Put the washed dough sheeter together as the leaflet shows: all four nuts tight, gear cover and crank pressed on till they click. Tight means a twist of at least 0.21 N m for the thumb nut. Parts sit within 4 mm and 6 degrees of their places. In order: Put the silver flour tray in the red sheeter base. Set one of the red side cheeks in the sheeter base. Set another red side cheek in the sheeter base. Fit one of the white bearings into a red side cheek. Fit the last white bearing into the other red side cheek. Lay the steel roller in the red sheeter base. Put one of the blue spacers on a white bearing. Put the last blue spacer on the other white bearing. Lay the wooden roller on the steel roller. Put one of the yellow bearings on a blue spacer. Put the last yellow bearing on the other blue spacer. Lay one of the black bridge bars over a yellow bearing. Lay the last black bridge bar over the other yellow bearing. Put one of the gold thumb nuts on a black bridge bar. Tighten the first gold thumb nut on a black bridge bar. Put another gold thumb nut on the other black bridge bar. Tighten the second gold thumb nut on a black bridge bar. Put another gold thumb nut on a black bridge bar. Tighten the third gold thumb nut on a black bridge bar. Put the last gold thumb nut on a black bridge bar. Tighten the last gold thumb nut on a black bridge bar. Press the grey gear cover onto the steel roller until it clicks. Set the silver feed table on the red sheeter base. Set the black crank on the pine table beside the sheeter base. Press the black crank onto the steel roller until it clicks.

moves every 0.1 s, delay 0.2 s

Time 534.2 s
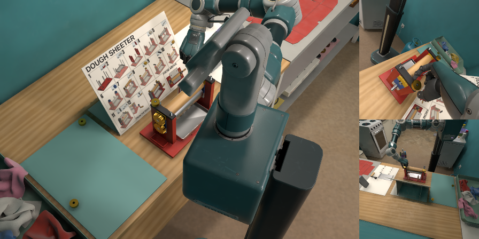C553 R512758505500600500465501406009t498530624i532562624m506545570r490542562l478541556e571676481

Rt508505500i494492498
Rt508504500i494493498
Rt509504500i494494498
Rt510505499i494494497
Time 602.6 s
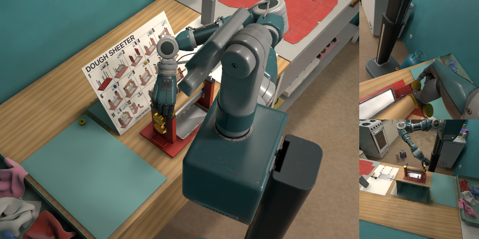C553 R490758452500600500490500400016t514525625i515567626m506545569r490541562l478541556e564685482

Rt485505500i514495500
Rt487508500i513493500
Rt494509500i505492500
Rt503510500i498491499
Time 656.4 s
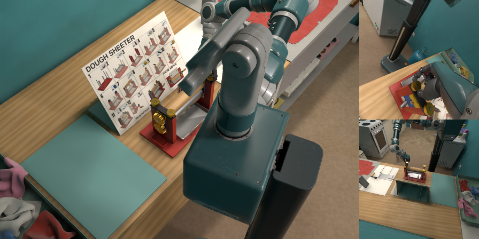C553 R526757493501600500482500402003t500533624i529558625m506544569r490542561l478541555e577663477

Rt511505499i494495498
Rt511506498i493495497
Rt512507498i493494497
Rt512508498i494493497
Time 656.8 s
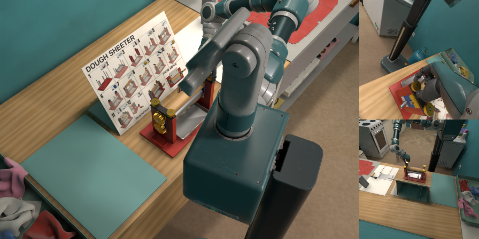C553 R526757493501600500482500402008t504529624i525561626m506544569r490542561l478541555e577663477

Rt511509497i495492497
hold
Rt504499500i498502500
Rt502496500i499505500
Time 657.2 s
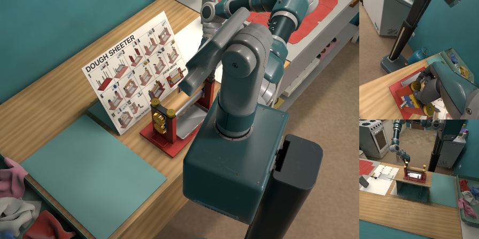C553 R526757493501600500482500402014t513526624i516564625m506544569r490542561l478541555e577663477

Rt500496500i500505500
Rt494498500i505502500
Rt488502500i512498500
Rt485507500i515494500
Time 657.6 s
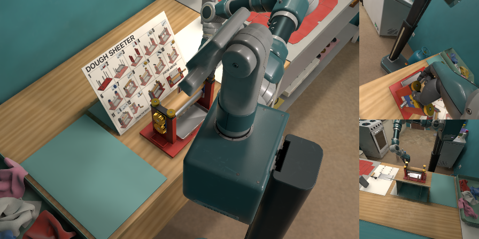C553 R526757493501600500482500402020t515522624i516569625m506544569r490542561l478541555e577663477

Rt488509500i511492500
Rt496509499i504492499
Rt504510499i497491498
Rt508510499i494490498
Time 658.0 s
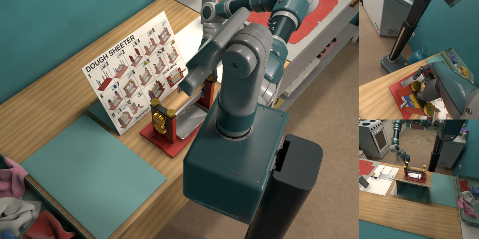C553 R526757493501600500482500402010t498529624i532562625m506544569r490542561l478541555e577663477

Rt509506500
Ri495493498
Rt509505499i494494497
Rt510505499i494495497
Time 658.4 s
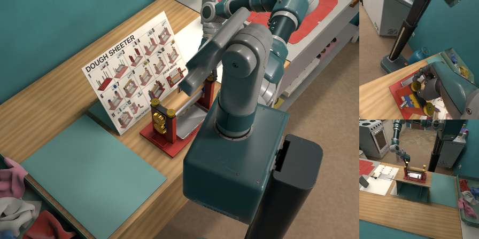C553 R526757493501600500482500402004t501532624i529558625m506544569r490542561l478541555e577663477

Rt511506498i493494497
Rt512507498i493494497
Rt512508498i493493497
Rt512509498
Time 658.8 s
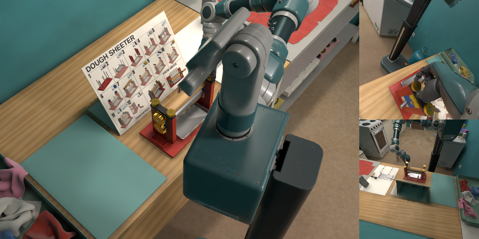C553 R526757493501600500482500402010t505528624i524562625m506544569r490542561l478541555e577663477

Ri497491497
Rt505501499i497501500
Rt503498499i498504500
Rt502497499i500505500
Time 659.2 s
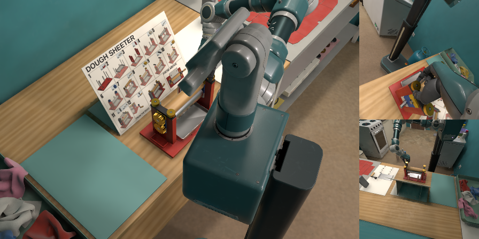C553 R525757493501600500482500402014t513525624i516564625m506544569r490542561l478541555e577663477

Rt498498500i504503500
Rt491501500i510500500
Rt485505500i514495500
Rt486508500i513492500
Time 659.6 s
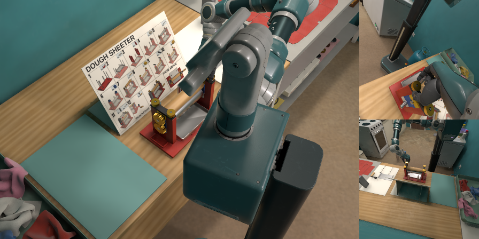C553 R526757493501600500482500402019t514522623i516569625m506544569r490542561l478541555e577663477

Rt492508500i506492500
Rt501509500i499491499
Rt507510500i494490498
Rt508510499i494490497
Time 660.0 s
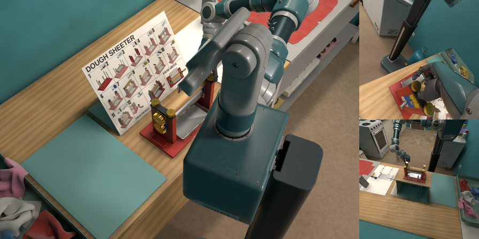C553 R526757493501600500482500402007t498530624i532560625m506544569r490542561l478541555e577663477

Rt509506500i495493498
Rt510506499i495493497
Rt511506499i494494497
Rt511506498i493494497
Rt512506498i493494497
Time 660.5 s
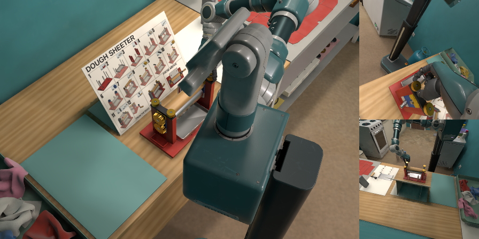C553 R526757493501600500482500402006t501531624i529559626m506544569r490542561l478541555e577663477

Rt512507498i493493497
Rt512509498i494492497
Ri495491497
Rt508511497
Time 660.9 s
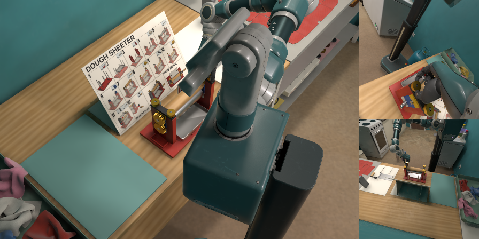C553 R526758493501600500482500402012t507527624i521563626m506544569r490542561l478541555e577663477

Rt503498500i498502500
Rt502496499i500504500
Rt500496500i502504500
Rt493499500i507501500
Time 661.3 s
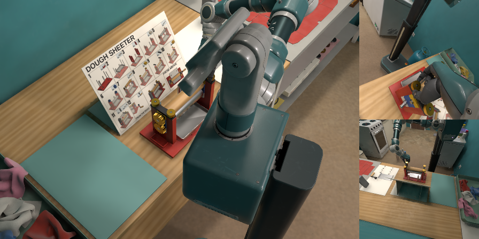C553 R525758493501600500482500402015t514525624i515565625m506544569r490542561l478541555e577663477

Rt487503500i513497500
Rt484507500i514493500
Rt490508500i510492500
Rt498509500i502492499
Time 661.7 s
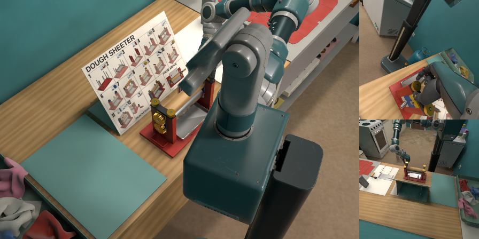C553 R526757493501600500482500402018t508523624i523568626m506544569r490542561l478541555e577663477

Rt506510499i496491498
Rt508510499i493490497
Rt509506499i495493498
Ri495494498
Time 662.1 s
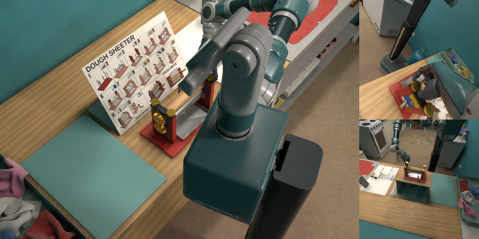C553 R526757493501600500482500402004t499532624i531558625m506544569r490542561l478541555e577663477

Rt509505499i494494497
Rt510506499i494494497
Rt511506498i494494497
Rt511507498i493494497
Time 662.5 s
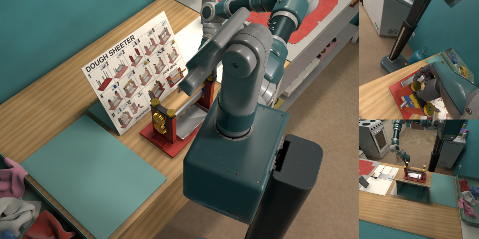C553 R526757493501600500482500402007t502530624i528560625m506544569r490542561l478541555e577663477

Rt511508498i493493498
Rt510509498i495492498
Ri497491497
Rt503499500i497501500
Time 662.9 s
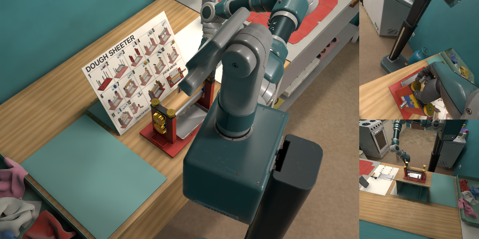C553 R526758493501600500482500402012t510527624i520563625m506544569r490542561l478541555e577663477

Rt502496499i499505500
Rt501496499i500505500
Rt496498500i505503500
Rt489501500i511499500
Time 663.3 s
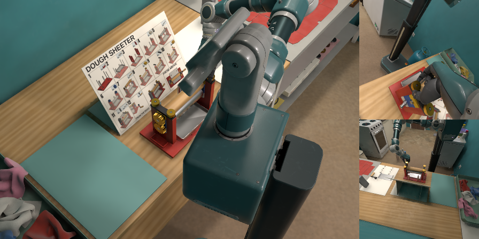C553 R526757493501600500482500402016t515524624i515566626m506544569r490542561l478541555e577663477

Rt484506500i514494500
Rt486508500i512493500
Rt494509500i505492499
Rt503510499i498491498
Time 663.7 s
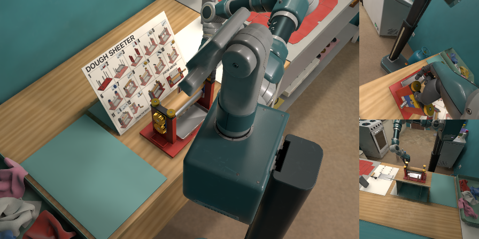C553 R526757493501600500482500402017t504524624i526567626m506544569r490542561l478541555e577663477

Rt508510499i494489498
Rt509506500
Rt509505500i495494498
Ri495494497
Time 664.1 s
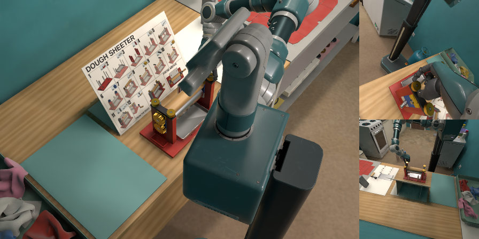C553 R526757493501600500482500402003t499533624i530558625m506544569r490542561l478541555e577663477

Rt510505499i494495497
Rt511505498i494495497
Rt512506498i493494497
Rt512507498i493493498
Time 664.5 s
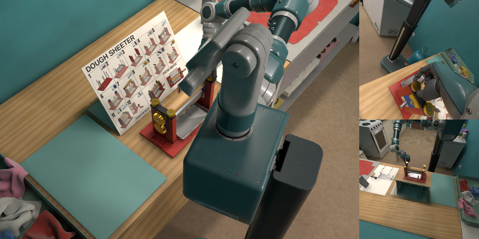C553 R526757493501600500482500402006t502531624i527559625m506544569r490542561l478541555e577663477

Rt511508498i494493498
Rt510510497i496492497
Rt505500500i496501500
Rt503498500i498503500
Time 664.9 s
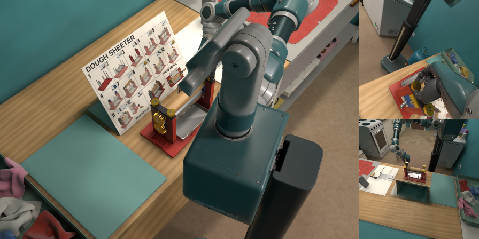C553 R526757493501600500482500402013t510526624i519563626m506544569r490542561l478541555e577663477

Rt502496500i499505500
Rt498497500i502504500
Rt492500500i508501500
Rt486504500i513496500
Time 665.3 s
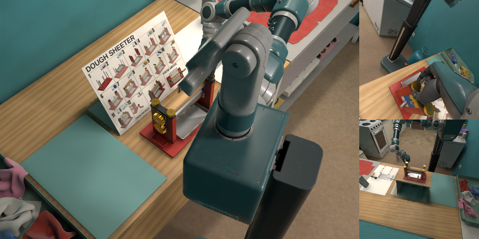C553 R526757493501600500482500402017t515523624i515567626m506544569r490542561l478541555e577663477

R500500499t485508500i514493500
Rt491508499i508492499
Rt500509499i501492499
Rt506510499i495490498
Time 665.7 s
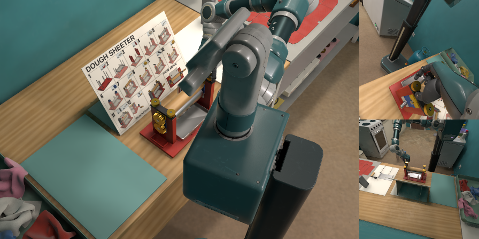C553 R526757493501600500482500402014t501526624i529565626m506544569r490542561l478541555e577663477

Rt508510499i494490498
Rt508506500i495493498
Rt509505500
Rt510505499i495494497
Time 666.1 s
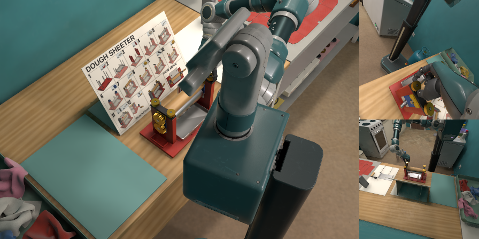C553 R526758493501600500482500402003t500533624i529558625m506544569r490542561l478541555e577663477

Rt511505499i494494497
Rt512505498i493494497
Rt512507498i493494497
Rt511508498i493493497
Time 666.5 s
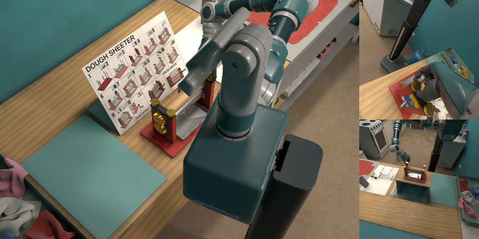C553 R526758493501600500482500402006t503531624i527560625m506544569r490542561l478541555e577663477

Rt510509497i494492497
Rt509510497
Rt504499500i498502500
Rt502496500i499505500
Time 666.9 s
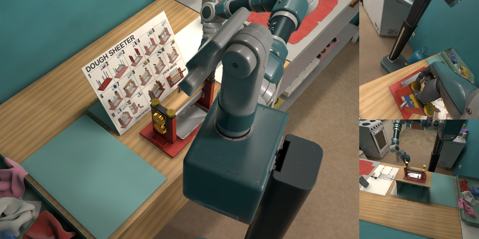C553 R526758493501600500482500402013t511526624i517564625m506544569r490542561l478541555e577663477

Rt500496500i501504500
Rt494498500i506502500
Rt488502500i512498500
Rt484507500i514494500
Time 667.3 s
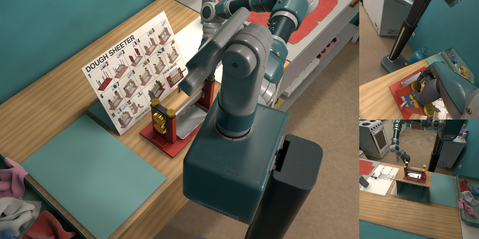C553 R526758493501600500482500402018t515523624i515567625m506544569r490542561l478541555e577663477

Rt489509500i511492500
Rt496509499i503492499
Rt504510499i497491498
Rt508510499i494490498
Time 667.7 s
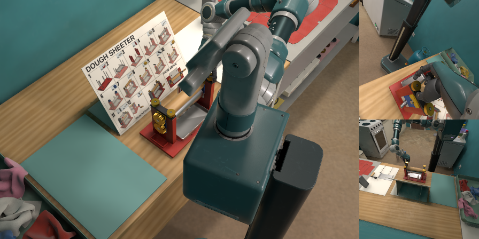C553 R526758493501600500482500402012t499527624i531563625m506544569r490542561l478541555e577663477

Rt509506500i495492498
Ri495493498
Rt509505499i494494497
Rt510505499i494494497
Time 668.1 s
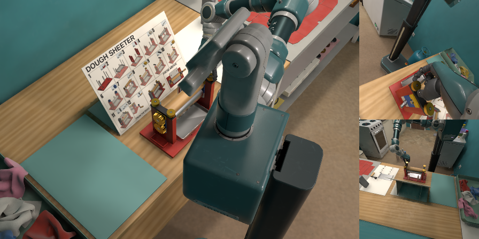C553 R526758493501600500482500402004t501532624i530559625m506544569r490542561l478541555e577663477

Rt511506498i493494497
Rt512507498i493493497
Rt512508498i493493497
Rt512509497i495492497
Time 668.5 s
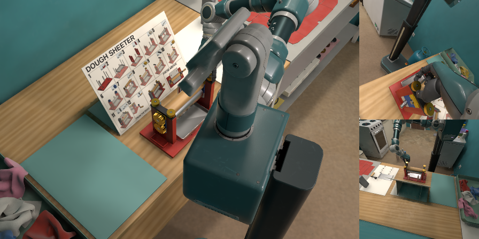C553 R526758493501600500482500402009t504529624i525562625m506544569r490542561l478541555e577663477

Ri497491497
Rt505500500i498500500
Rt503497500i499503500
Rt501496500i499504500
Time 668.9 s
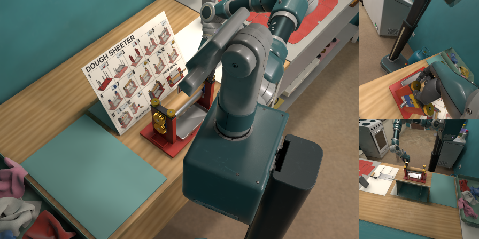C553 R525758493501600500482500402014t512526624i517564625m506544569r490542561l478541555e576663477

Rt497498500i503503500
Rt490501500i509500500
Rt485505500i514495500
Rt486508500i513493500
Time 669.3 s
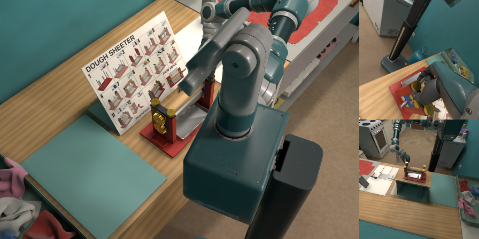C553 R526758493501600500482500402020t514522624i516568625m506544569r490542561l478541555e577663477

Rt493508500i507492500
Rt502509500i500491499
Rt507510499i494490498
Rt508510499i493490497
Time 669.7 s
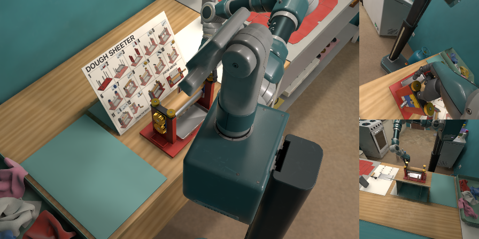C553 R526758493501600500482500402009t498529624i532562626m506544569r490542561l478541555e577663477

Rt509506500i495493498
Rt510505499i495493497
Rt510505499i494493497
Rt511506499i493493497
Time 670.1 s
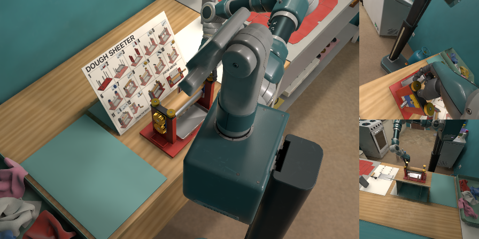C553 R526758493501600500482500402005t500532624i529559626m506544569r490542561l478541555e577663477

Rt512507498i493493497
Rt512508498i494492497
Rt511509497i494491497
Rt509510497i495491497
